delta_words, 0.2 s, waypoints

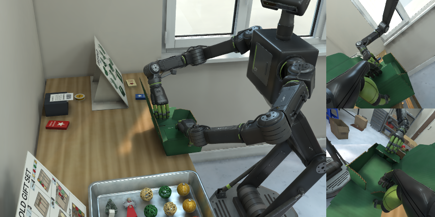R 29 927 1531, 13 99 4, 25 1 -97, 42, tips 15 18 125, 21 76 126, 4 75 126, -13 76 122, -28 78 110. L 127 908 1315, -12 89 45, 21 46 -86, 63, tips 15 -8 125, 21 -86 126, 4 -86 125, -13 -86 122, -27 -88 109. Base. Camera 1791, 1 51 86, 100 -2 0

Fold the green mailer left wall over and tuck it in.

R near 1 close 10t500505500i500495500m500494500r500495500l500497500 L right 2 down 5 away 1 tipnear 1 tipright 1 close 1t500500500i500500500m500501501l500500500 B500500500
